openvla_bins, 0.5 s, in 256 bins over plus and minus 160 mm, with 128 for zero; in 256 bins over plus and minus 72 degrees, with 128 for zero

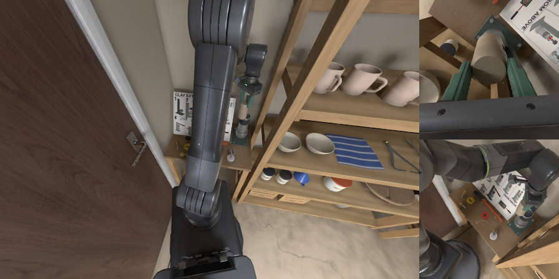R 186 -192 727, 0 64 77, -56 -64 53, 46. Camera 794, 0 -63 -78

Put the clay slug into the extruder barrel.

151 113 144 128 112 108 83
